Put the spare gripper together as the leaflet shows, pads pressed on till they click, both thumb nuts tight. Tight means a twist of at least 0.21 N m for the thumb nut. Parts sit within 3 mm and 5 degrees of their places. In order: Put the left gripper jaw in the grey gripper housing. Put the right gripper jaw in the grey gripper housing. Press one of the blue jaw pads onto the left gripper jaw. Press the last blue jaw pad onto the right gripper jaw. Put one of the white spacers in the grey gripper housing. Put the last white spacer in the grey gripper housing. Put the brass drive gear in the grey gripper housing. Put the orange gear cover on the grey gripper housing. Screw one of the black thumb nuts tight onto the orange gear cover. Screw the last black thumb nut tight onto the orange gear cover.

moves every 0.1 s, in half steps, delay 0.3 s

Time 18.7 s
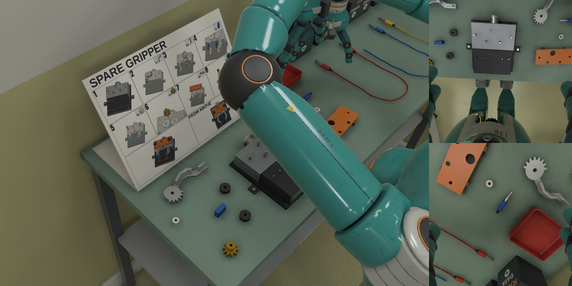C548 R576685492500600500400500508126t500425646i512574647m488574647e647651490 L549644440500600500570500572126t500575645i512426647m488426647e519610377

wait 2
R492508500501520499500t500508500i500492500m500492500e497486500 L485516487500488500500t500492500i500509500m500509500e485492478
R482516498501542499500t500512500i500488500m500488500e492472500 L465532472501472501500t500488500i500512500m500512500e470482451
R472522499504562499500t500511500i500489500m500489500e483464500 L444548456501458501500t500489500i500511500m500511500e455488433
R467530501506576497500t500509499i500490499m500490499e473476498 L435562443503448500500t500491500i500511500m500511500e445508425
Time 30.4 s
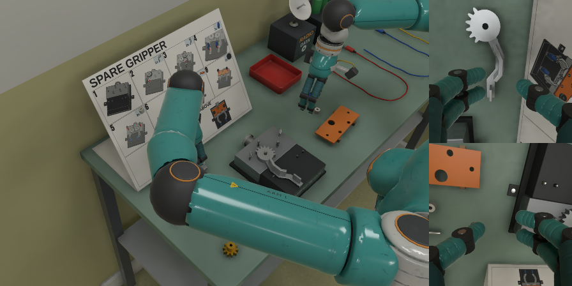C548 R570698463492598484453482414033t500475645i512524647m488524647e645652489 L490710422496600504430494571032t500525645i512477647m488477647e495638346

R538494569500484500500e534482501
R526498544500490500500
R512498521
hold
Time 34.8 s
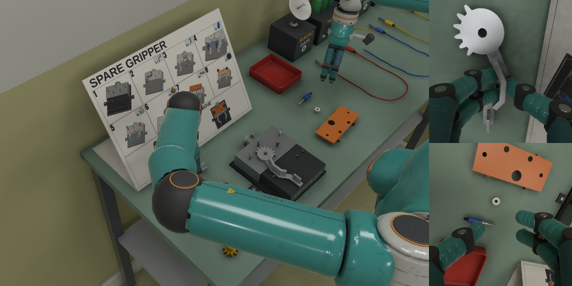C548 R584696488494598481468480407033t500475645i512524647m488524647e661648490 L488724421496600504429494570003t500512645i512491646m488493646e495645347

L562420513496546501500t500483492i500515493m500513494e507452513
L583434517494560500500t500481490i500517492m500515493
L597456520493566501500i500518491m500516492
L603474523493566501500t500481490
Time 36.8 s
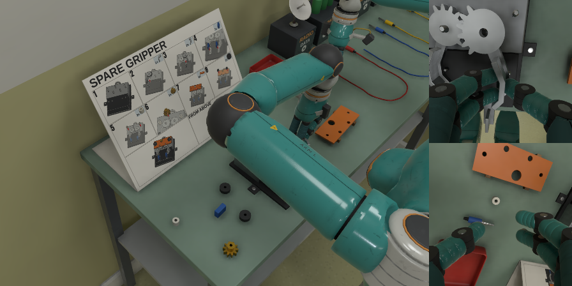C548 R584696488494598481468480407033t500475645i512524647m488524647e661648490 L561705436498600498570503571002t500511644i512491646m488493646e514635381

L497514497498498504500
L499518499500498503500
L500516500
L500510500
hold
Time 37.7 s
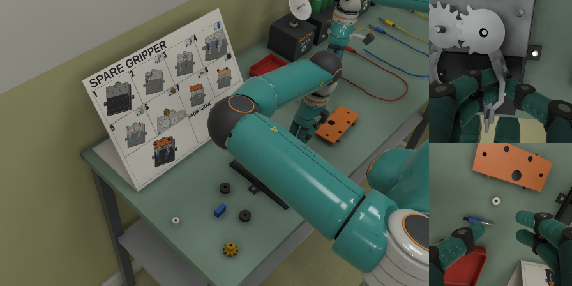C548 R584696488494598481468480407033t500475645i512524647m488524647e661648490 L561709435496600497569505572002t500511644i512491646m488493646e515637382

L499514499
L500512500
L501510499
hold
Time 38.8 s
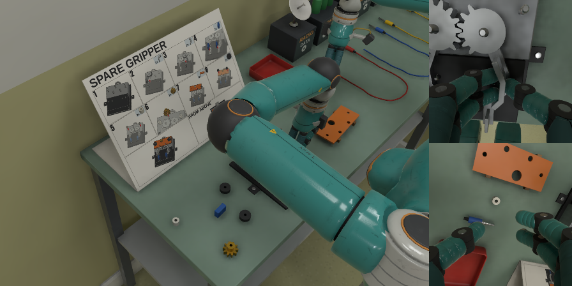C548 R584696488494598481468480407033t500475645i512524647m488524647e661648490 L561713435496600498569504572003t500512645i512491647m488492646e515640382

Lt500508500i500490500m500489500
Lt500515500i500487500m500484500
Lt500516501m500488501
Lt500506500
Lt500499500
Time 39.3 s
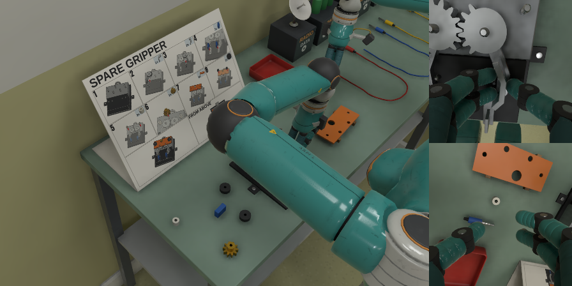C548 R584696488494598481468480407033t500475645i512524647m488524647e661648490 L561714435496600497569505572012t500516644i512486646m488488646e515640382

R494500494501500504500 L501486499
R485500481504502513500 L501464499
R475500468507504521500 L485448487500486500500
R467502460509504527500 L458446468501462499500
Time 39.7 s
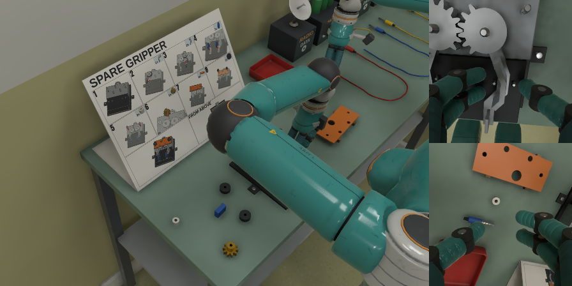C548 R584696488494598481468480407033t500475645i512524647m488524647e661648490 L561714435496600497569505572035t500528645i512476646m488476647e515640382

R465500461508502526500 L433458450501440499500
R474500473505502520500 L418482437500424497500
R485500484504502513500 L410500432500414497500
L407508429499412499500
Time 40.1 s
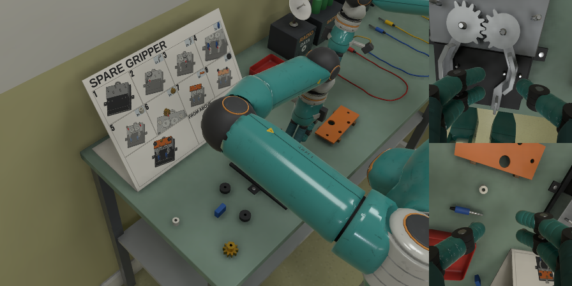C548 R579696482479597486469480407033t500475645i512524647m488524647e665649490 L557704432497600498559504581033t500526645i512476646m488476647e511634377

L407514429499412499500e461494399
R500500500 L411524430497412497500e470498402
L417530433496414498500e478504410
L422536436496418498500e483508416
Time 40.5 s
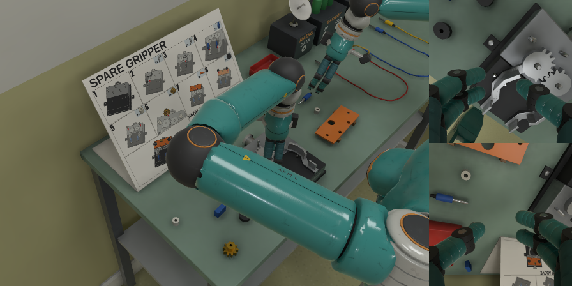C548 R575696478470595490470480407033t500475645i512524647m488524647e666650490 L538702417500600497501503600033t500526645i512476646m488476647e498632356

L435530446497434500500
L453524462497454500500
L471514478497472500500
L489506491499488501500
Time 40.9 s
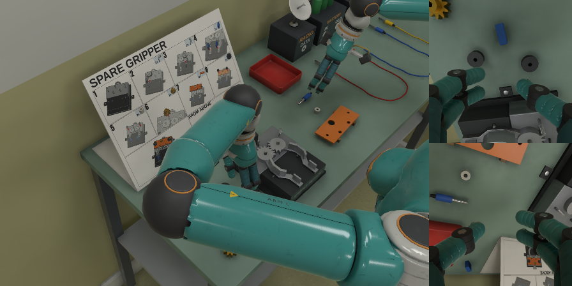C548 R574696478470595490470480407033t500475645i512524647m488524647e666650490 L519708403504600497440505580033t500526645i512476646m488476647e493633336

hold
L500500500
hold
L500510500
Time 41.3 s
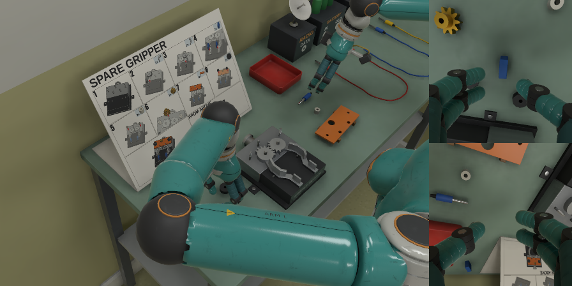C548 R575696478470595490470480407033t500475645i512524647m488524647e666650490 L512712397505600496423506563033t500526645i512476646m488476647e492634329

L500526500
L500540500
L500546503500502500500
L500546503
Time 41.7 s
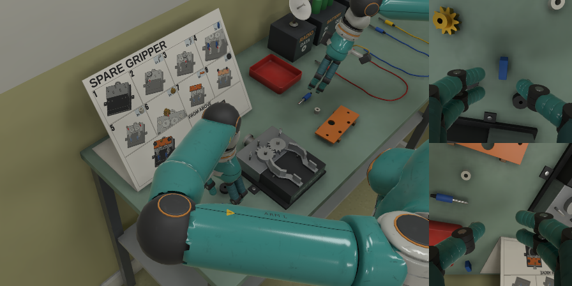C548 R575696478470595490470480407033t500475645i512524647m488524647e666650490 L512713397504600496423506564033t500526645i512476646m488476647e492634329

L500536503
L499524501
hold
hold
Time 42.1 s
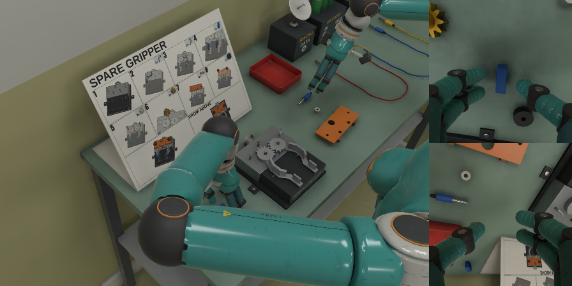C548 R575696478470595490470480407033t500475645i512524647m488524647e666650490 L512722397504600496424506564033t500526645i512476646m488476647e492639331

hold
Lt500496500i500505500m500505500
hold
Lm500505500
Lt500496501i500505500m500505500
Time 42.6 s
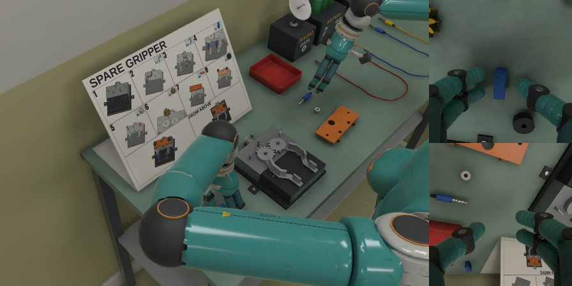C548 R575696478470595490470480407033t500475645i512524647m488524647e666650490 L512725397504600496424506564033t500525645i512476646m488476647e492641332

Lm500505500
Lt500496500i500505500m500505500
Lt500494500i500505500m500505500
Lt500494500i500505500m500505500
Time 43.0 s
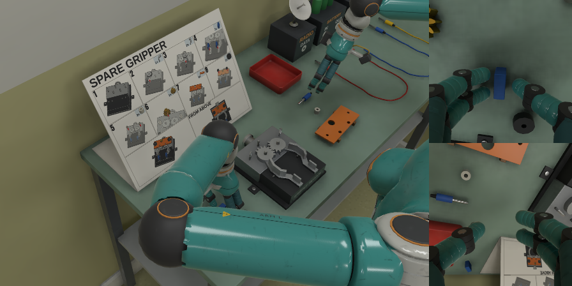C548 R575696478470595490470480407033t500475645i512524647m488524647e666650490 L512725397504600496424506564022t500520645i512482646m488482647e492641332

Lt500495500i500505500m500506500
Lt500495500i500505500m500506500
Lt500495498i500503499m500504498
Lt500487494i500509496m500509495
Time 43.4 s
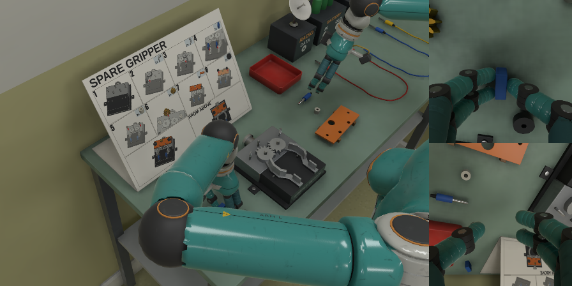C548 R575696478470595490470480407033t500475645i512524647m488524647e666650490 L512725397504600496424506564010t500515646i512487647m488488647e492641332

Lt500480489i500514493m500515492
Lt500479489i500516492m500516492
Lm500517493
L501488499i500516493
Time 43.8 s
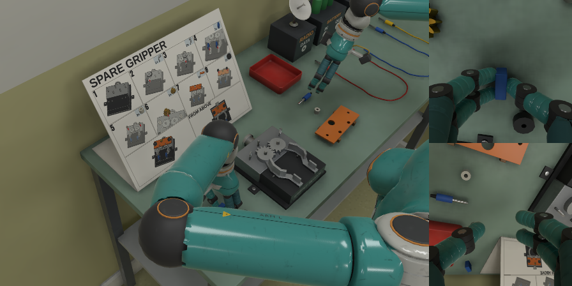C548 R575696478470595490470480407033t500475645i512524647m488524647e666650490 L512725397504600496424506564007t500513645i512488647m488489647e492641332

L501466499
L511444503500512500500m500517492
L528432509501532499500
L546436517501552499500e504464518
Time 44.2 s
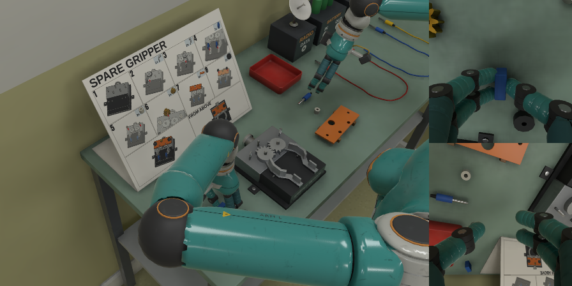C548 R574696478470595489470480407033t500475645i512524647m488524647e666650490 L512723397504600496424506564006t500512645i512489646m488489647e492640331

L559450521501566501500
L567460524501574501500
L567466524500574500500
L567472524500574500500
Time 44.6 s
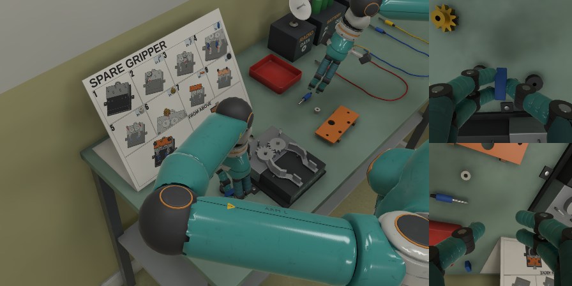C548 R575696478470595490470480407033t500475645i512524647m488524647e666650490 L519710400503600496445505583006t500512645i512489646m488489647e492634333

L569478526500576500500
L572486526500576500500e518492563
L573494524500574500500
L573502524499570501500
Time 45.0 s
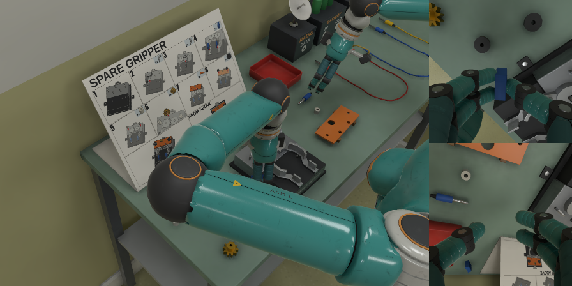C548 R575696478470595490470480407033t500475645i512524647m488524647e666650490 L534703405500600496499504600006t500512645i512489646m488489647e495631343

L570508524497568500500
L558516520499554499500
L535526511500534500500
L517524503500516500500
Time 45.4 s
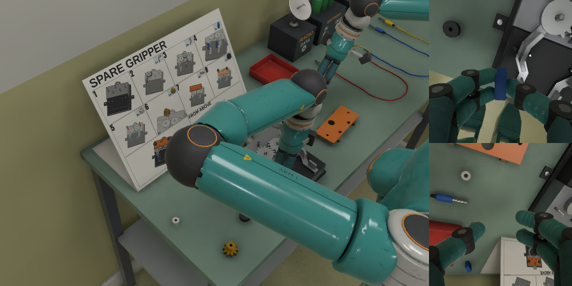C548 R575696478470595490470480407033t500475645i512524647m488524647e666650490 L550702410497600495552506585006t500512645i512489646m488489647e500630358

hold
L500502500
L500500500500500500500
hold
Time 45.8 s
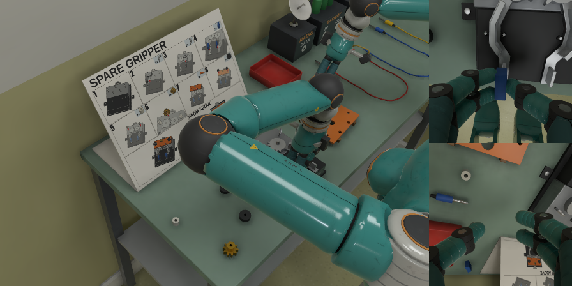C548 R575696478470595490470480407033t500475645i512524647m488524647e666650490 L557706412496600496570506571006t500512645i512489646m488489647e504634367

L499500501501502499500
L500502503504502499500
L500506503506502497500
L501514501
L500514500
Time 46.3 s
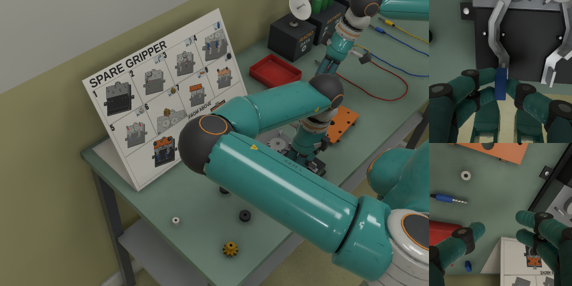C548 R575696478470595490470480407033t500475645i512524647m488524647e666650490 L557706412496600496570505571006t500512645i512489646m488489647e503634366

hold
hold
hold
L500506500
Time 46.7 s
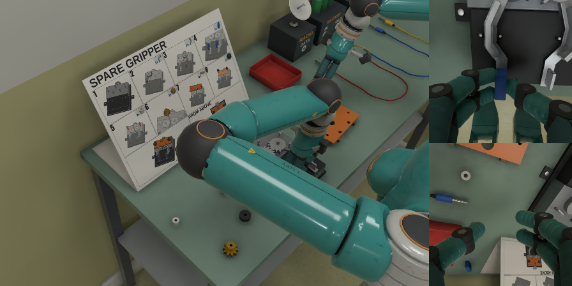C548 R575696478470595490470480407033t500475645i512524647m488524647e666650490 L557709413497600498571503570006t500512645i512489646m488489647e503636366

L499514501
L499516501
L501512501
L501510501
L500508500
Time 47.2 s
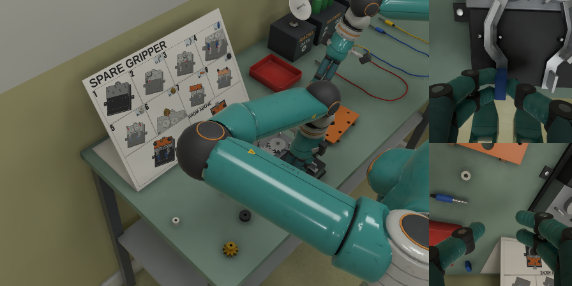C548 R575696478470595490470480407033t500475645i512524647m488524647e666650490 L557710413497600498571503570006t500512645i512489646m488489647e503637366

L501508499
L501510499
L501510499499500501500
hold
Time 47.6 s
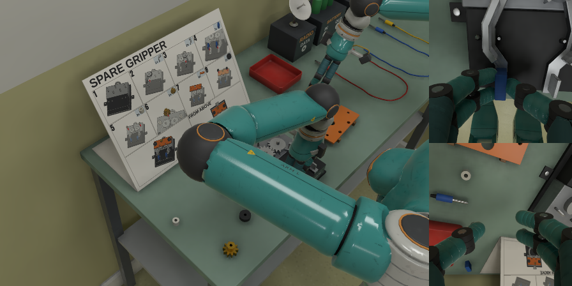C548 R575696478470595490470480407033t500475645i512524647m488524647e666650490 L557712413497600499571503570006t500512645i512489646m488489646e503638366

hold
Rt500501500i500499500m500498499 Lt500490496i500509497m500509497
Rt500505499i500496499m500495498 Lt500501500i500501500m500501500
Rt500501500i500499500m500498500 Lt500502500i500499500m500499500
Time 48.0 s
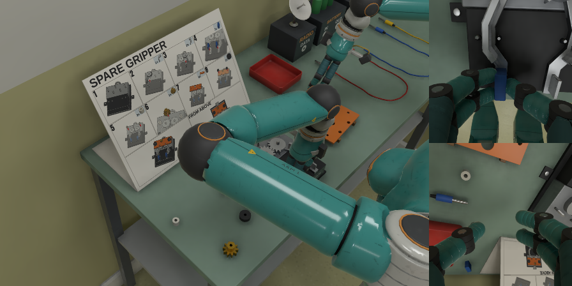C548 R575696478470595490470480407033t500475645i512524647m488524647e666650490 L557712413496600498571504570006t500512645i512489646m488489646e503638367

Rt500505499i500496499m500496499 Lt500502500i500497500m500497500
Rt500501500i500499500m500500501 Lt500503500i500496500m500496500
Rt500499501i500500501 L500500500t500508500i500492500m500491500
Ri500501501m500502501
Rm500501500
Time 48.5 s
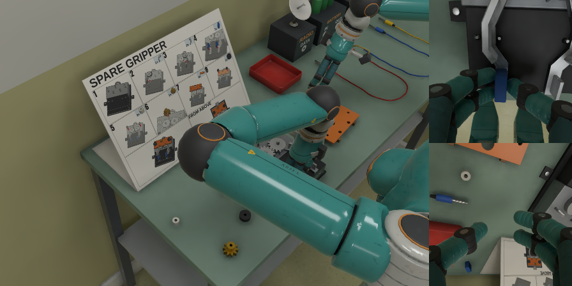C548 R575696478470595489470480407027t500478645i512522646m488521646e666650490 L557713413497600498571504570011t500515645i512487647m488487647e503639367

Lm500498500
hold
R487500504499500501500 L500488500
R464500512 L500466500e500472497
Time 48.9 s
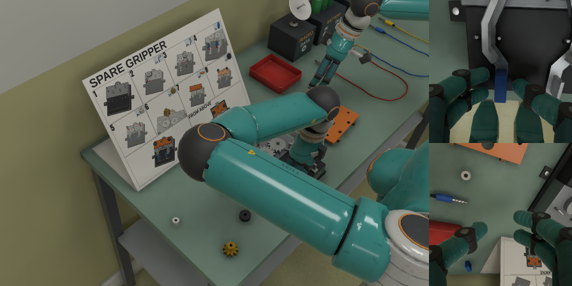C548 R575696478470595490470480407028t500477646i512522647m488522647e666650490 L557713413497600498571504570026t500522645i512480647m488479647e503639367

R440502521498500504500 L484448498500508500500
R422502528497500506500 L461440494500524500500
R423502527498500504500 L431450486499544499500
R442500520500500503500 L407472481499558499500
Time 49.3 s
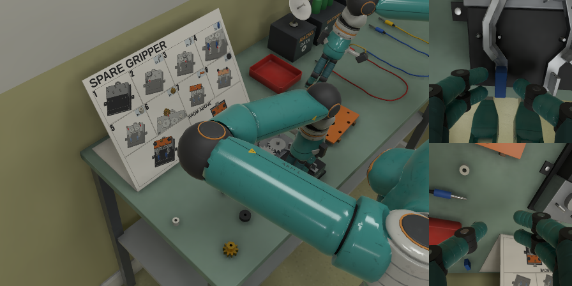C548 R571696480469594489470479407028t500477646i512522647m488522647e663651490 L557710413497600498571504570027t500523645i512479647m488479647e503636366

R466500513500500503500 L393490478500566500500
L387494478500570500500
L389494479500570500500
R500500500501500501500 L392492479499570501500
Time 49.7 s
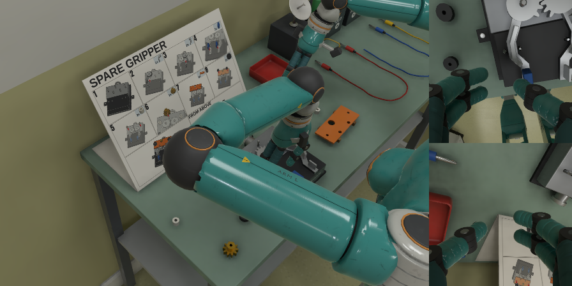C548 R556696485467593487471477407028t500477646i512522647m488522647e649654490 L543700410497600499588503547027t500523645i512479647m488479647e498630354

R500500500 L397492479500568503500e494492442
L406494482500562503500
L423494486499552501500
L445496489499538501500
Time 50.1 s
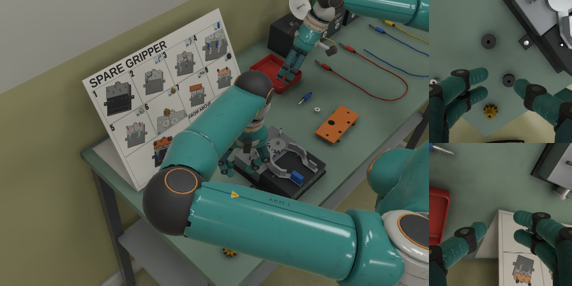C548 R554696486466593487471477407028t500477646i512522647m488522647e648654489 L522699406497600501600503503027t500523645i512479647m488479647e493631337

L466496494500522503500
L486500497501510501500
L497500500500502500500
hold
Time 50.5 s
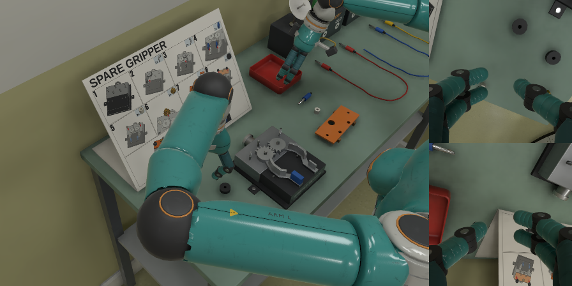C548 R554696486465593488471477407028t500477646i512522647m488522647e648654489 L502697403497600502591504459027t500523645i512479647m488479647e493630328

hold
B504500500
B516500500
L499502501 B532501500
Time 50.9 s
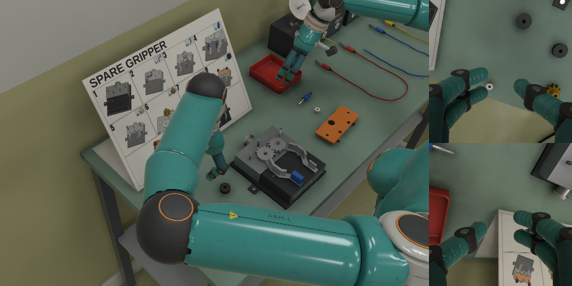C548 R554696486465593488471477407028t500477646i512522647m488522647e648654489 L500697402496600502589504455027t500523645i512479647m488479647e493630328

B545501500
B551500500
B547500500
B535500500
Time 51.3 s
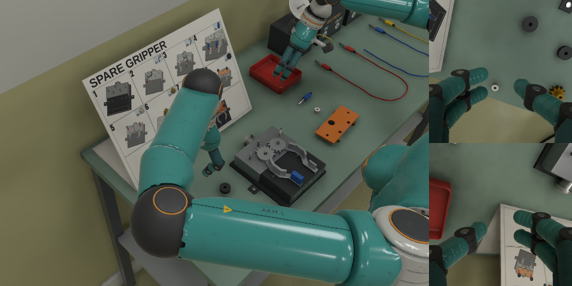C548 R550695490465593488471477407028t500477646i512522647m488522647e643654494 L496696406496600502589505456027t500523645i512479647m488479647e488630332

B518500500
hold
hold
hold
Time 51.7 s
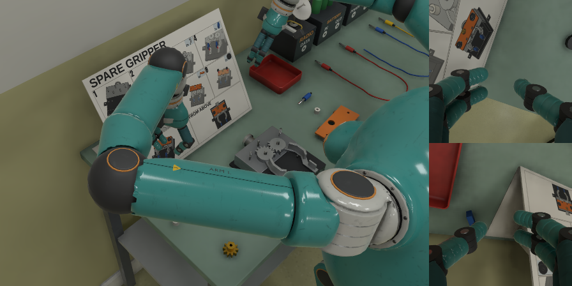C548 R535697505466593487471477407028t500477646i512522647m488522647e629654508 L480697421497600501590504456027t500523645i512479647m488479647e474630346

hold
hold
hold
hold
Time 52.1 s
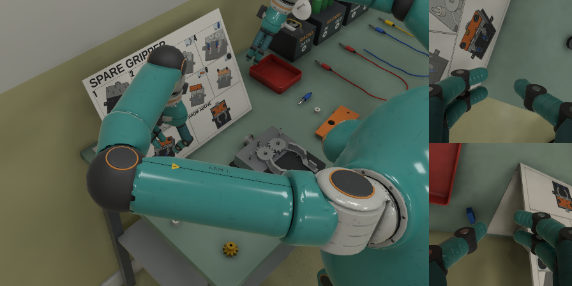C548 R535696504465593488471477407028t500477646i512522647m488522647e629654508 L481696421496600502589504456027t500523645i512479647m488479647e473630346

hold
hold
R497502503
R488512511
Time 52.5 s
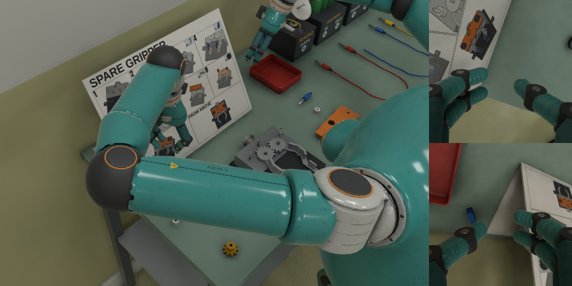C548 R535696505465593488471477407028t500477646i512522647m488522647e628654508 L481697421496600502589504456027t500523645i512479647m488479647e473630346

R478522521
R465536533500498500500
R457544542
R458548543
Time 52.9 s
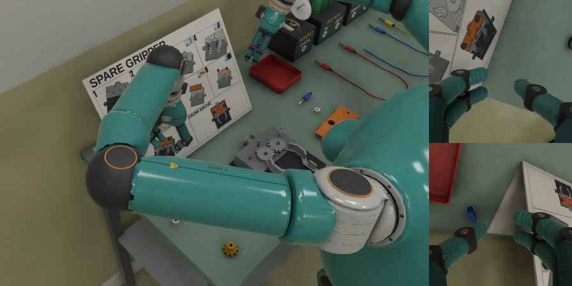C548 R534697506465593488471477407028t500477646i512522647m488522647e627655508 L481697421496600502589504456027t500523645i512479647m488479647e473630347

R462542542
R470532532501498501500
R480522519
R490512510
